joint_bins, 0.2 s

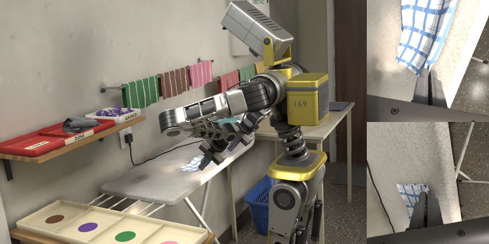R joints 41 60 -84 136 6 -75 -4, 366 -195 904, 64 1 -77, -77 0 -64, 2. L joints 76 23 -119 125 22 -89 29, 373 65 903, 64 0 -77, -77 -1 -64, 3. Torso joints 490. Base. Camera -519 1483 1513, 55 -80 -24, -84 -54 -10

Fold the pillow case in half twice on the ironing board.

128 128 128 127 127 129 128 0 127 128 127 127 127 129 128 11 128 128 128 128
